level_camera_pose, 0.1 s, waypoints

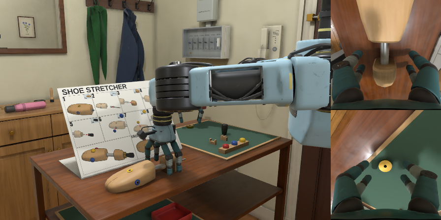R 122 337 1366, -1 100 -1, 100 1 -1, 69, tips 19 -43 131, 19 42 131, -19 43 131, -19 -43 131. L -10 358 860, 0 100 0, -63 0 78, 98, tips 18 57 131, 19 -57 131, -19 -58 131, -19 57 131. Base. Camera 387, 0 21 98, 100 0 0
R530584592499600499600501499069t500500500i500500500m500500500r500500500 L498590465500600500437500578098t500500500i500500500m500500500r500500500 B500500500

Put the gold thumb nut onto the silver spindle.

R530585592499600500600501499067t500503500i500497500m500497500r500503500 L497590465500600500438500578095t500497500i500503500m500503500r500497500
